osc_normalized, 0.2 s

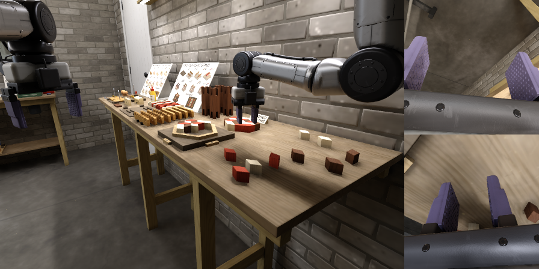R 288 -368 90, 1 0 -100, -80 -61 0, 36. L 517 106 178, 0 0 -100, 0 -100 0, 94. Base. Camera 0 294 274, 55 -78 -31, -82 -57 -3

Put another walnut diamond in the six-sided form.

[-0.302, -0.020, -0.001, -0.004, 0.008, 0.014, 0.22, 0.000, 0.000, 0.000, 0.000, 0.000, 0.000, -1.00, 0.000, 0.000, 0.000]
